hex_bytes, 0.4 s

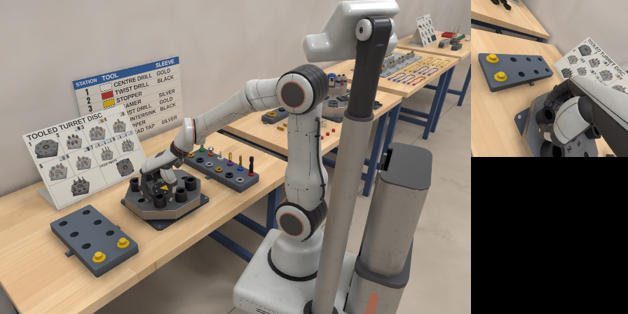R -260 756 1038, 1 100 1, -98 0 20, 45, tips 22 33 176, 34 100 178, 9 99 178, -14 61 80, -31 59 73. Base. Camera 855, 0 50 87, 100 -1 0

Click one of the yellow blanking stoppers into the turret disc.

7FF80463B8008008009C28008008007F380E7F980180A7FE8017E28538087DE865800800800
